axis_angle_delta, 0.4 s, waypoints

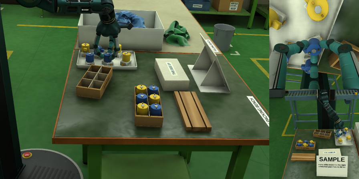R 322 215 53, 0 0 -100, -9 -100 0, 29, tips 0 -23 152, 19 11 153, -20 11 152. Base. Camera 570 -986 586, -9 87 -49, 99 14 7

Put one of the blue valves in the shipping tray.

position: -0.1 0.1 1.6; gripper: 1.3; thumb: 0.0 0.9 -0.4; index: -1.2 -0.7 -0.6; middle: 1.1 -0.7 -0.5
